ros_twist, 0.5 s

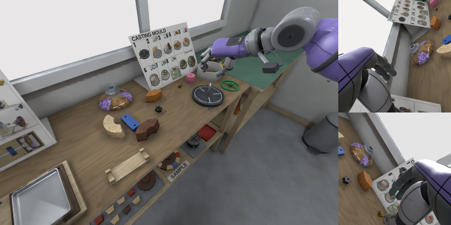R 516 -329 252, 42 -9 -91, 71 65 26, 35, tips 15 22 124, 24 72 126, 6 72 125, -10 41 66. L 525 302 253, 40 8 -91, -69 68 -24, 74, tips 16 -2 124, 21 -91 126, 4 -91 125, -12 -93 122. Base. Head -22 45. Camera 162 -30 493, 65 -26 -71, -37 -93 0

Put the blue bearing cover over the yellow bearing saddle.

right_twist: {linear: {x: 0.000, y: 0.000, z: 0.000}, angular: {x: 0.00, y: 0.00, z: 0.00}}
right_gripper: {position: 0.034}
right_thumb: {thumb_x: 0.000, thumb_y: 0.000, thumb_z: 0.000}
right_index: {index_x: 0.000, index_y: 0.000, index_z: 0.000}
right_middle: {middle_x: 0.000, middle_y: 0.000, middle_z: 0.000}
right_ring: {ring_x: 0.000, ring_y: 0.000, ring_z: 0.000}
left_twist: {linear: {x: 0.074, y: -0.215, z: -0.014}, angular: {x: 0.10, y: 0.13, z: -0.28}}
left_gripper: {position: 0.051}
left_thumb: {thumb_x: 0.000, thumb_y: -0.019, thumb_z: -0.001}
left_index: {index_x: -0.001, index_y: 0.016, index_z: 0.000}
left_middle: {middle_x: 0.000, middle_y: 0.010, middle_z: 0.000}
left_ring: {ring_x: 0.000, ring_y: 0.012, ring_z: 0.000}
cmd_vel: {linear: {x: 0.000, y: 0.000}, angular: {z: 0.000}}
head: {pan: 0.00, tilt: 0.00}
